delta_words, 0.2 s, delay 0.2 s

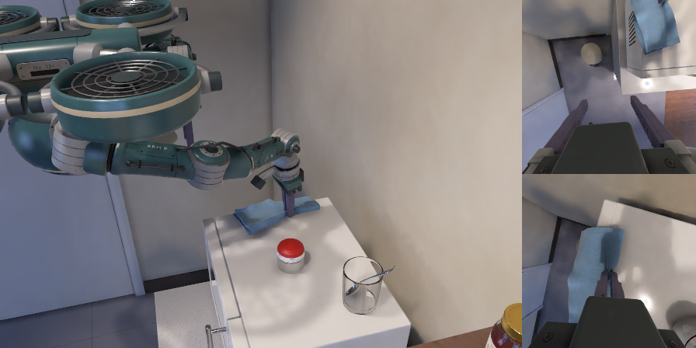R 53 743 990, 6 98 18, 45 14 -88, 5. L -208 592 1102, 0 100 0, 25 0 -97, 80. Camera 761, -2 53 84, 100 3 0

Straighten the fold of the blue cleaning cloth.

R left 1 away 2 tipaway 0 close 3 L right 0
